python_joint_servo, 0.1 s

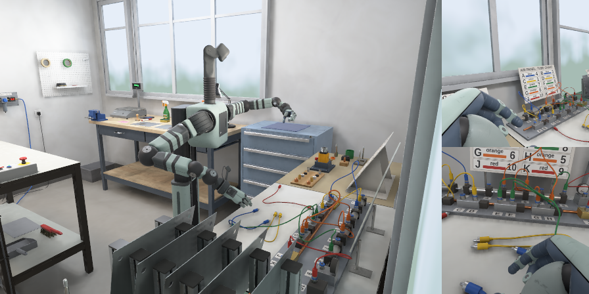R joints 121 132 41 127 28 13 -60, 352 -368 60, 36 58 -73, 83 -56 -3, 16, tips 12 19 105, 13 60 105, 5 36 62, -8 34 56. L joints 88 87 100 90 40 -64 -69, 436 330 315, -20 -80 -56, -81 46 -36, 16, tips 13 -19 104, 13 -60 106, 5 -36 62, -8 -34 55. Torso joints 789. Base. Camera 632 -1579 632, -30 92 -25, 95 31 -1
right.servo_j([2.105, 2.299, 0.718, 2.222, 0.493, 0.230, -1.050])
right.gripper.move(0.016)
right.move_thumb(0.012, 0.019, 0.105)
right.move_index(0.013, 0.060, 0.105)
right.move_middle(0.005, 0.036, 0.062)
right.move_ring(-0.008, 0.034, 0.056)
left.servo_j([1.537, 1.510, 1.754, 1.564, 0.699, -1.114, -1.205])
left.gripper.move(0.016)
left.move_thumb(0.013, -0.019, 0.104)
left.move_index(0.013, -0.060, 0.106)
left.move_middle(0.005, -0.036, 0.062)
left.move_ring(-0.008, -0.034, 0.055)
torso.move(0.789)
base.move(0.000, 0.000, 0.000)

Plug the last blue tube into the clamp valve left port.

right.servo_j([2.141, 2.314, 0.636, 2.178, 0.448, 0.224, -1.116])
right.move_thumb(0.013, 0.019, 0.105)
left.servo_j([1.535, 1.511, 1.753, 1.565, 0.696, -1.114, -1.205])
left.move_thumb(0.013, -0.019, 0.105)
left.move_index(0.013, -0.060, 0.105)
left.move_middle(0.005, -0.036, 0.061)
